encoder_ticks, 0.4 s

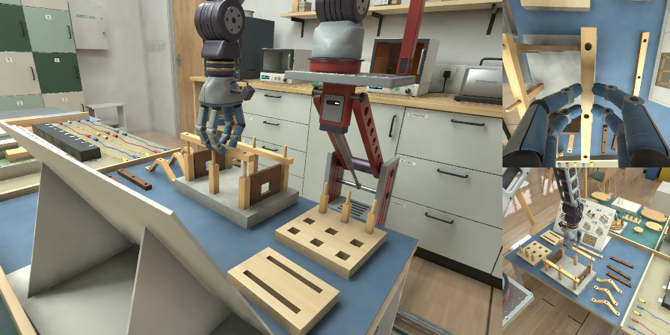R joints 1 48 115 0 17 -2, 662 -4 163, 0 0 -100, 100 1 0, 11, tips 19 -12 145, 18 15 145, -18 14 146, -18 -14 146. Torso joints 571. Base. Camera 1093 470 356, -70 -62 -36, -67 74 3
2054,2599,3355,2053,2241,2031,11,19,-12,145,18,15,145,-18,14,146,-18,-14,146,571,0,0,2048

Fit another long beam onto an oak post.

2054,2605,3352,2053,2237,2031,0,19,11,132,18,-19,126,-18,-21,125,-18,21,124,571,0,0,2048
